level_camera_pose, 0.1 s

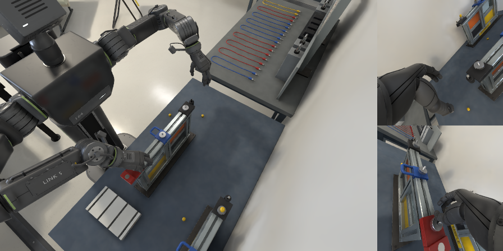R -163 692 247, 1 100 0, 99 -1 16, 19, tips 17 42 101, 20 73 105, 5 73 105, -8 34 55, -18 33 50. L 59 625 605, -1 100 0, -72 0 69, 62, tips 13 -2 104, 20 -76 105, 5 -77 105, -8 -33 56, -18 -33 50. Base. Camera 965, 2 86 51, 100 -2 0
R459673312501600500599499516019t500500500i500500500m500500500r500500500l500500500 L515656401499600500428500569062t500500500i500500500m500500500r500500500l500500500 B500500500

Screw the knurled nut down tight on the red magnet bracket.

R457673310500600500599500515077t474438494
